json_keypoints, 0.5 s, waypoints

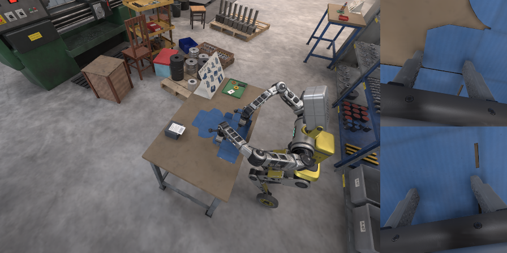R 472 -15 16, 12 1 -99, 5 -100 0, 80. L 563 208 14, 0 -6 -100, 2 -100 6, 62. Base. Camera 470 917 1081, 27 -54 -79, -88 -47 2
{"right": {"points": [457.9, -15.8, 134.9, 469.3, 35.1, 15.7, 474.0, -65.3, 15.7]}, "left": {"points": [562.6, 214.4, 134.1, 563.5, 167.0, 16.5, 561.6, 248.5, 12.0]}, "base": [0.0, 0.0, 0.000]}

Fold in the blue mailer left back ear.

{"right": {"points": [458.2, -16.0, 119.2, 468.0, 35.2, 0.0, 472.9, -65.1, -0.4]}, "left": {"points": [563.8, 207.7, 152.4, 564.3, 158.5, 35.8, 563.2, 238.6, 29.7]}}
